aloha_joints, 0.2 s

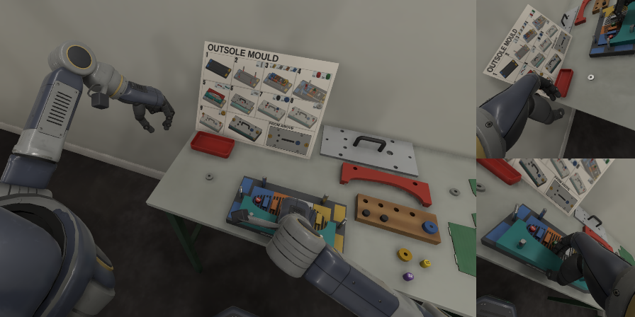R joints 19 33 -86 115 -4 -103 72, 375 5 46, 3 2 -100, 100 -3 3, 34, tips 15 21 125, 23 72 126, 6 70 125, -11 43 56, -22 42 51. L joints 71 64 -54 79 83 -92 -47, 486 401 163, 0 0 -100, -71 71 0, 24, tips 15 -27 125, 23 -66 125, 7 -66 125, -10 -40 66, -21 -39 59. Torso joints 571. Base. Camera 106 28 607, 60 22 -77, 34 -94 0
[1.243, 1.116, -0.938, 1.384, 1.453, -1.605, -0.817, 0.25, 0.015, -0.027, 0.125, 0.023, -0.066, 0.125, 0.007, -0.066, 0.125, -0.010, -0.040, 0.066, -0.021, -0.039, 0.059, 0.327, 0.576, -1.504, 2.005, -0.067, -1.797, 1.255, 0.36, 0.015, 0.021, 0.125, 0.023, 0.072, 0.126, 0.006, 0.070, 0.125, -0.011, 0.043, 0.056, -0.022, 0.042, 0.051, 0.571, 0.000, 0.000, 0.000]

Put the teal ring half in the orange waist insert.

[1.243, 1.116, -0.938, 1.384, 1.453, -1.605, -0.818, 0.25, 0.015, -0.027, 0.125, 0.023, -0.066, 0.125, 0.007, -0.066, 0.125, -0.010, -0.040, 0.066, -0.022, -0.039, 0.059, 0.321, 0.579, -1.499, 2.006, -0.066, -1.801, 1.255, 0.20, 0.017, 0.043, 0.120, 0.023, 0.059, 0.123, 0.006, 0.061, 0.122, -0.011, 0.043, 0.055, -0.022, 0.041, 0.051, 0.571, 0.000, 0.000, 0.000]
